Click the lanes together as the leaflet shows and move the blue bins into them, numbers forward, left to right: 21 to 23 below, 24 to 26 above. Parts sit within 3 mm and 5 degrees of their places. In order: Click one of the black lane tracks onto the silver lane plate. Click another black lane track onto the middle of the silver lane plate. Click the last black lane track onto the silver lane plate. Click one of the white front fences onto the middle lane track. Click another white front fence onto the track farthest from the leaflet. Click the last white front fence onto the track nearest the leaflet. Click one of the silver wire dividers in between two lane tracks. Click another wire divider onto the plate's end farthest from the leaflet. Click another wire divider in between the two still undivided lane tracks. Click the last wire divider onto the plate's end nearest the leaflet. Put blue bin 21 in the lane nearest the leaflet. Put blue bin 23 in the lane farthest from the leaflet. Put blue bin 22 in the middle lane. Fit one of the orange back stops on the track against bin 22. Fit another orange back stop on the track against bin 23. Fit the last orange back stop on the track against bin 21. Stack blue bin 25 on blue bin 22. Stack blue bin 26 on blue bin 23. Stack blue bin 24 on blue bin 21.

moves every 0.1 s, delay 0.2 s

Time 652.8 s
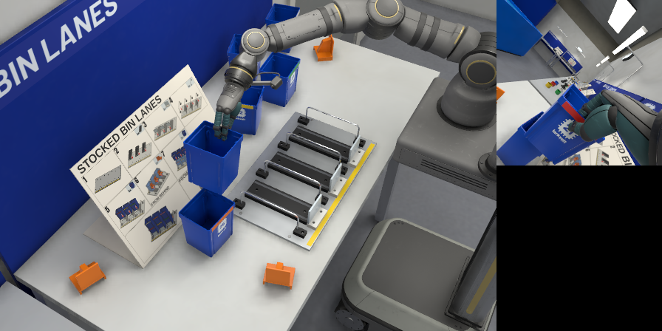C547 R486722482480590461459456420000t514534603i518542605m506543604e578688545

Re497529503
Re497531500
hold
R502496501500501500500
R507485501500503500500
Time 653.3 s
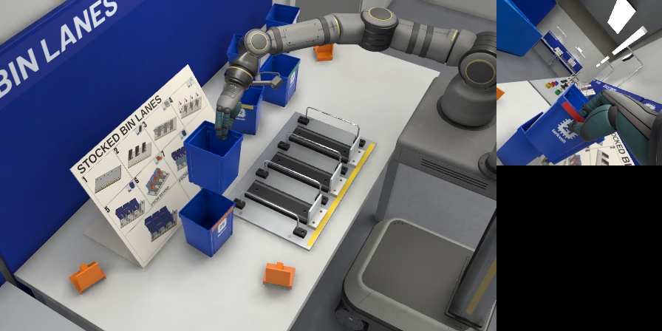C547 R486722482480590461459456420000t515534603i518542605m507543604e577699548

R516474500500507500500e508503521
R531466501501514500500e517500538
R545463501501521500500
R555465502500526500500
R561472502500529499500e547438546
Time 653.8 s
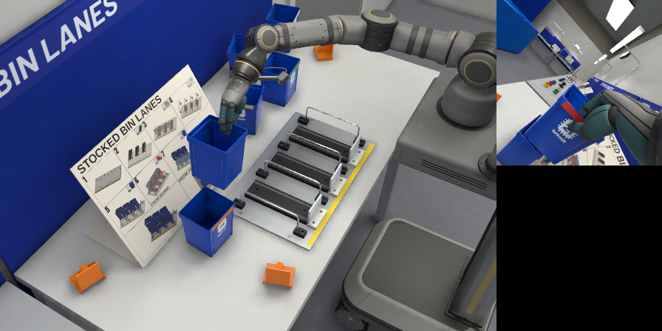C547 R490717481478590463453457423000t515534603i518542605m507543604e579702553

R562481502499529498500e548432531
R560488502500529497500e545439518
R554493503500529497500m497489493e537450507
R548497504500530497500
R541503504499531498500
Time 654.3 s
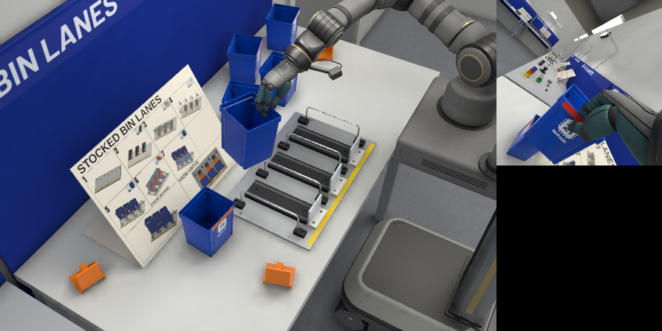C547 R511705483466591475427458445000t515534603i518542605m507543604e597681570

R536509504499531498500t504528485m499491495
R530516502499531499500
R525523500500531498500
R521530496500532498500m497489493
R517537493500532498500
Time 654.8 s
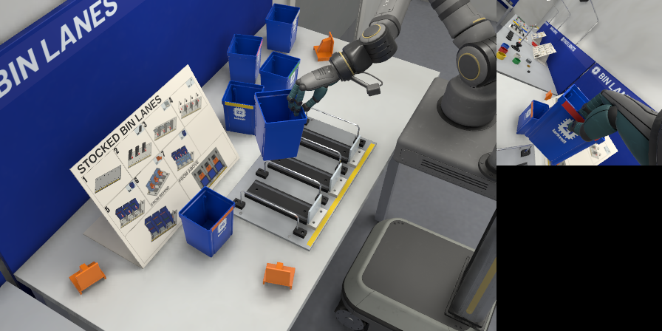C547 R528707484462592490410460480000t515534604i518542605m507543604e604668567

R513543489499532499500e464495444
R510548486500531499500m499492496e458507439
R509554482500531499500e455520434
R508558479500530499500m500494497e456532432
R508561478500527499500e463538433
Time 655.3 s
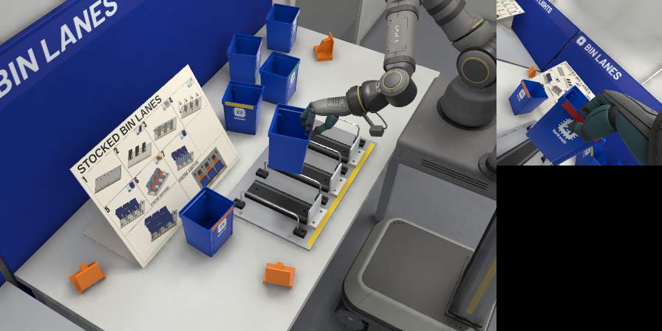C547 R535723482463593505409463520000t514534603i517542605m504542604e593663549

R507560479500523499500e474534437
R506554484500517500500
R504544490500511500500
R502528496
hold
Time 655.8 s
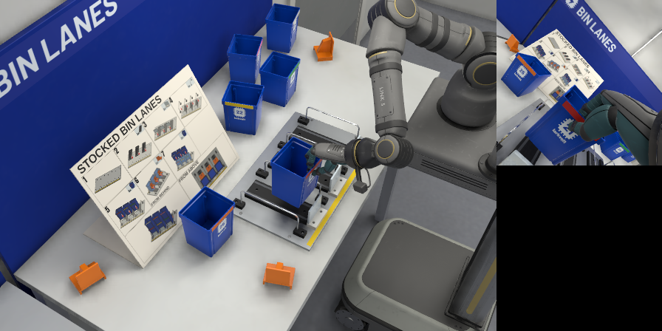C547 R537746474469593518422464551000t514534603i518543605m504543605e579676524

R501505501
hold
hold
hold
R501500500500498500500
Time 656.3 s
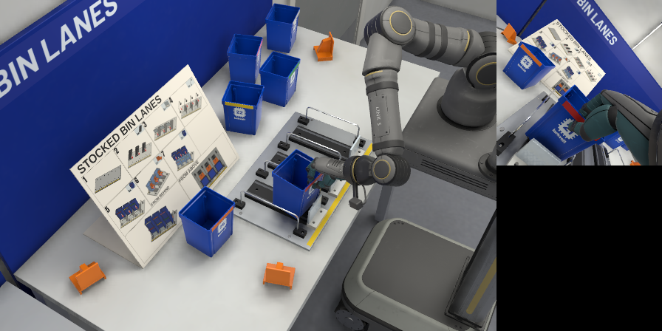C547 R538754473470593519424464554000t514534603i518543606m504543605e577680520

R502501500500495499500
R502503500500493499500
R502503500500492498500t503527485
R502503500500492498500
R503503500500492498500
R502503500500494499500
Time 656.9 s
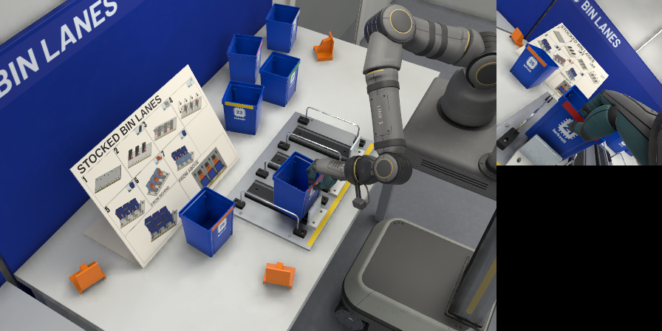C547 R538755472470594517420465549000t514534603i518543606m504543605e578679521

hold
R500503501
R500504501
R500504501
R500504501
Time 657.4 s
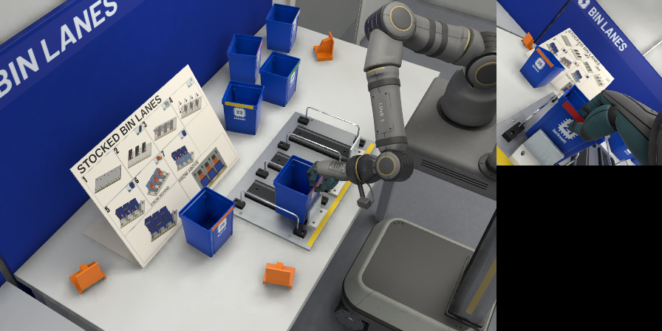C547 R539756472470594515416466543000t514534603i518543606m504543605e578678522

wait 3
Rt501514494i499489495m500496498
Rt501500500i500499500m500499500
Rt500499500i500501500m500501500
Rt500498500i500501500m500502500
Rt500498499i500503500m500502499
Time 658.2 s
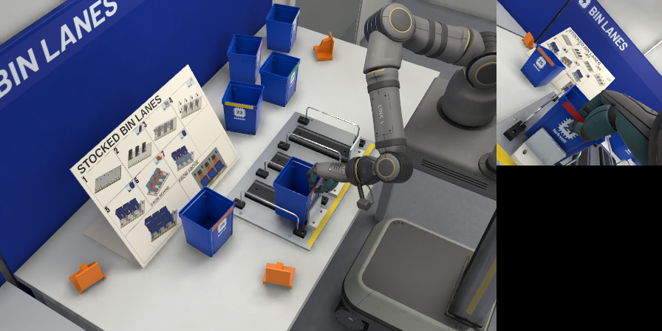C547 R539757472470594515416466543000t514534603i518544606m503544605e578679522

Rt500498500i500503500m500503500
Rt500492500i500513499m500509500
Rt499486500i500519497m500513500
Rt499487501i500514497
Rt499494501i500509499m500507501
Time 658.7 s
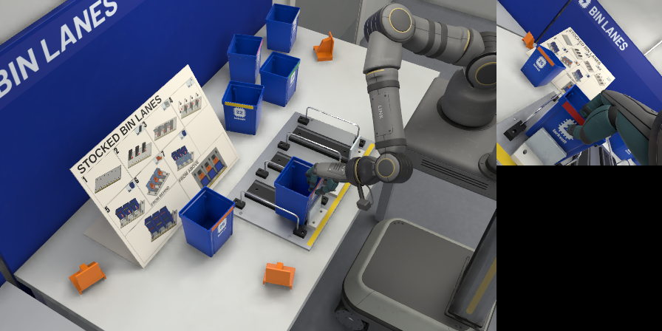C547 R539758472470594515416466543005t514529604i517546607m503548605e578679522

Rt500500501i500501501
Rt500502500
R500491501
R500477502
R500461509499503499500e509479516
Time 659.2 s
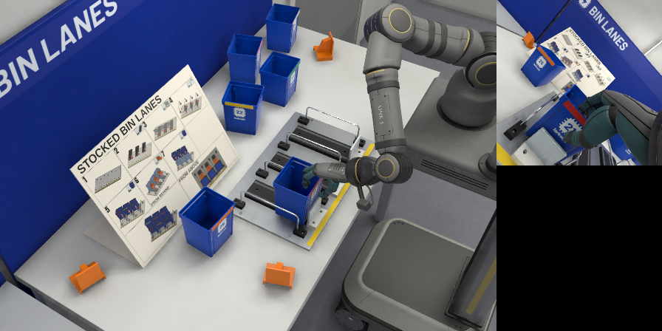C547 R539758472470594515416466543028t513519605i517560605m503559606e578679522

R498450522499507498500e514472527
R496449538498512496500e517471536
R494455553496517494500e521473543
R493464565495521493500e523477547
R492473572495524493500e524483547
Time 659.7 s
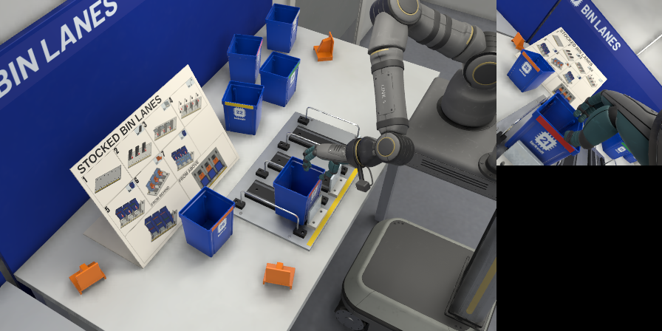C547 R538744477472595516419468549027t513520604i517559605m503559606e581671529

R491479576494525493500e525487546
R491483577494525493500e525491544
R491486578493526494500e526494542
R492489579493526494500e525498538
R492492579492526495500e525501535
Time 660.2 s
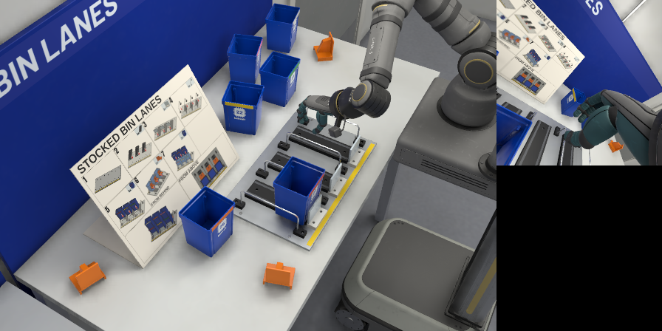C547 R536733504486598514435480574027t513520604i517559605m503559606e591664547

R492494580492526495500e524503533
R492498580491526496500e521506530
R492501580491526497500e518509527
R492504580491526498500e515511524
R493507579491525498500e512514522
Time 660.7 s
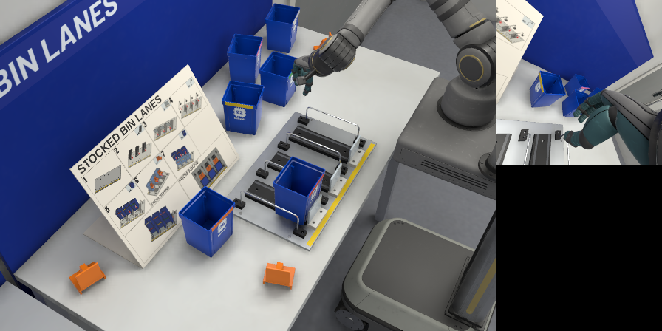C547 R533729535498600506465494593027t513520604i517559605m503559606e601664562

R493510579491525499500e508517520
R494513579491525499500e505519518
R493515578491525500500e501522516
R494517578491525501500e497525514
R494520575491525502500e494528512
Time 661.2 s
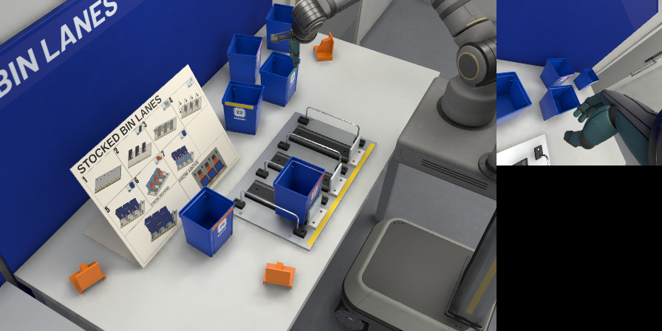C547 R530732566500600492499508600027t513520604i517559605m503559606e606670571

R495524572492524502500e491531509
R496528560494520502500
R497533544496514502500
R498530526498508502500
R499520512
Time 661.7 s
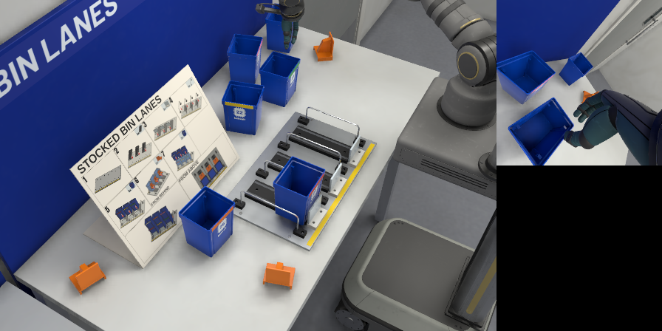C547 R528741595494598481532520593027t513520604i517559605m503559606e603681575

hold
R500503501
R500500500500500500500
R500500500
hold
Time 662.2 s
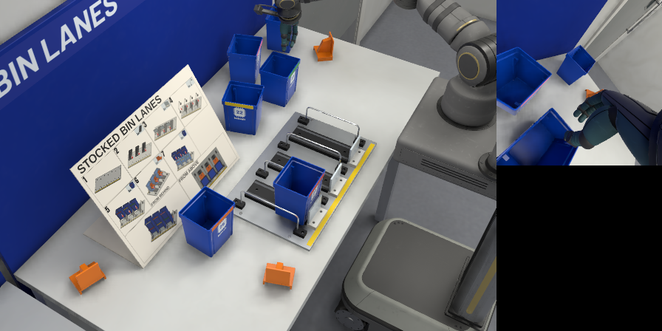C547 R528748602491597479538523590027t513520604i517559605m503559606e601686576

R500501500t500501500i500498500m500499499
R499509499t500503499m500498499
R499518499t500501500i500499500m500499500
R499526499t500503500i500499500m500499500
R500529500t500508498i500496499m500497499
R500527500t500500501i500500501m500499500
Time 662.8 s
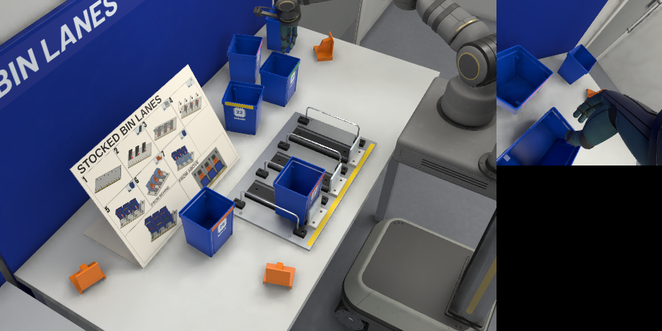C547 R527751602491597479538523590024t513521604i517558605m503558605e601687576

R500523500i500501500m500501500
R500515500t500495501e499511502
Ri500501500e500508502
hold
hold
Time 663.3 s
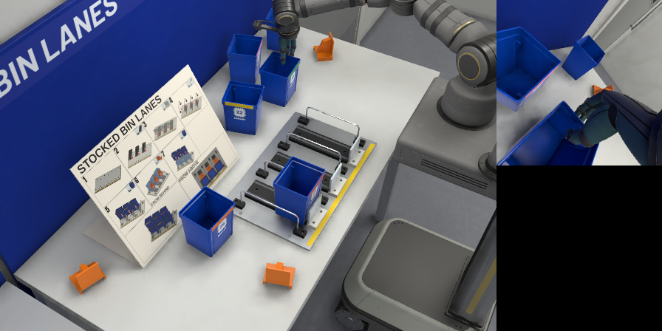C547 R527761601491597479538523590023t513522605i517557605m503557605e600692576

hold
Rt500503500i500497500m500498500
Rt500505500i500495500m500496500
Rt500505500i500495500m500496500
Rt500504500i500495500m500496500
Rt500504500i500495500m500496500
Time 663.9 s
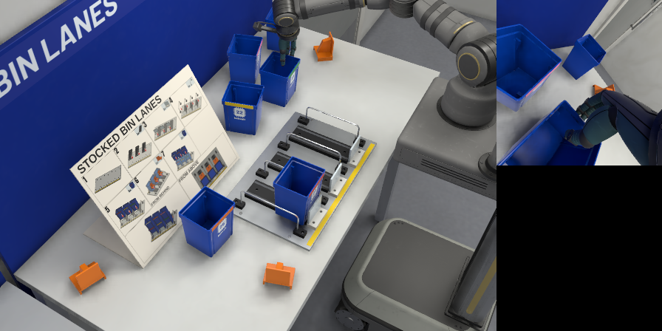C547 R527762601491597479538523590021t513523604i517556605m503557605e600693577

Rt500504500i500495500m500496500
Rt500504500i500494500m500496500
Rt500504500i500494500m500495500
Rt500504500i500494500m500495500
Rt500504500i500495499m500495500
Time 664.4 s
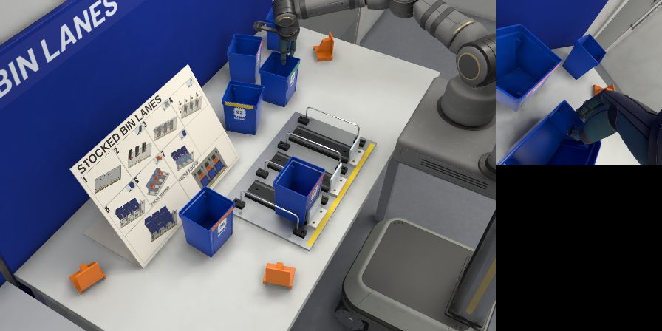C547 R527762602491597479538523590008t513529604i517549606m503551605e600693577

Rt500504500i500496499m500495500
Rt500501500m500499500
Rt501512495i499490496m500498498
Rt502523489i498483492m500495496
R501499500t504531483i498478489m501492495
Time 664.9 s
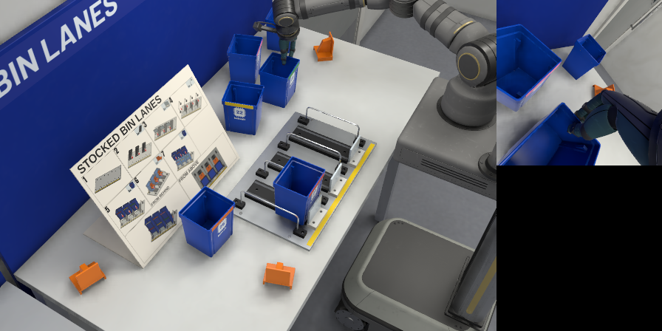C547 R527762602491597479538523590000t513531605i518544606m503544605e600693577

R501493500t504529484i498479489
R501486500i497479489m501491496
R500477500
R500472500
R500477500
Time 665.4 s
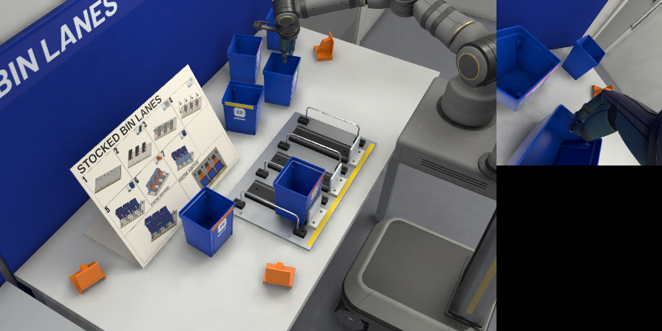C547 R527760601491597479538522590000t513534604i518542605m505544604e600692577

hold
hold
hold
hold
R502485497
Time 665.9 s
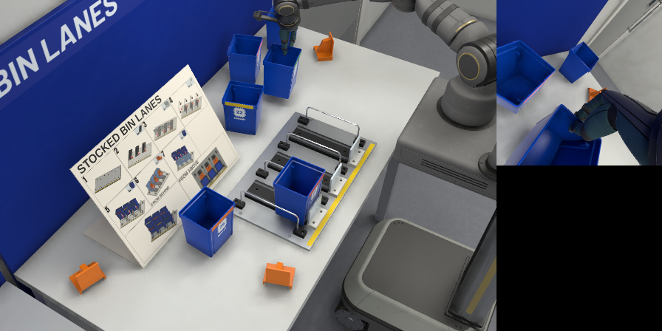C547 R527753601491597479538522590000t513534604i518542605m505544605e601688576

R504471492500501500500
R509457481500502499500
R515452469500503499500e514470498
R521454457501504499500e518468498
R526459449501505499500e520470498
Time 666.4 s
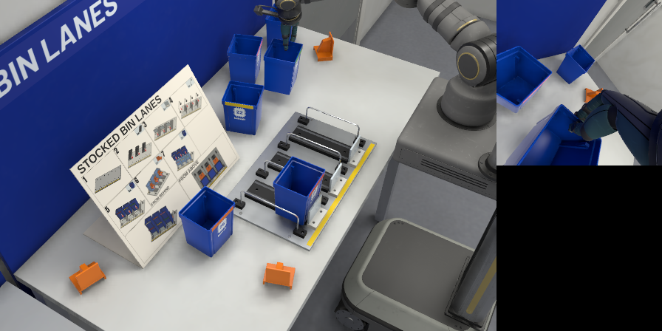C547 R528746599491597480539522589000t513534604i518542605m505544605e602684576

R531468442501506498500e520472497
R534475439501506498500t505529484m500491495e519468492
R537485438500507498500e518467488
R539493438500507498500e516464482
R542503439500507497500e514467479
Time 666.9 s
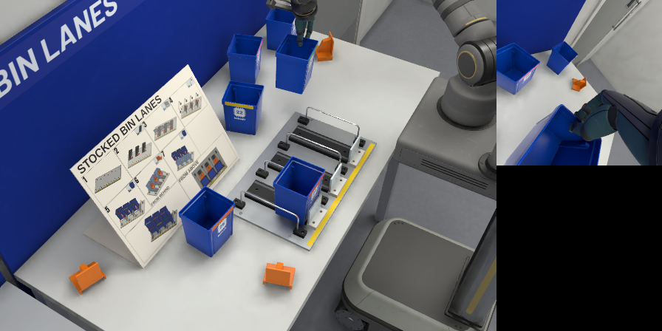C547 R538731579491598482545520587000t513534604i518542605m505544604e610672574

R543510440500507497500e511474482
R543521443500507497500e506483487
R542529448500507498500e500492492
R538539455500506498500e493500496
R532546463500505498500t506529483m498491494e486502493
